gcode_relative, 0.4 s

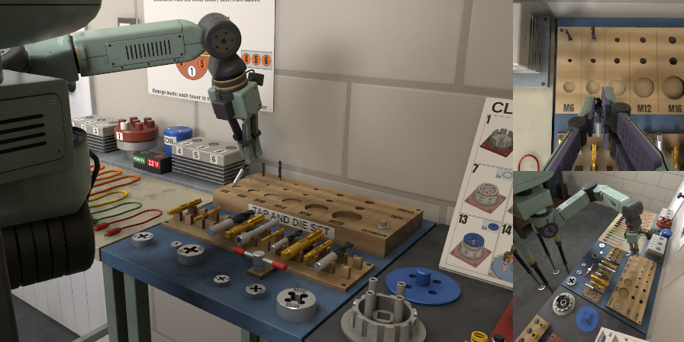R 762 132 132, 35 0 -94, 1 -100 0, 7. Base. Camera -40 -521 416, 75 59 -30, 62 -78 1

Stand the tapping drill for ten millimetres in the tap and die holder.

G91 G1 X50.4 Y-22.5 Z8.6 A0.2 B-16.3 C0.2 S0.0
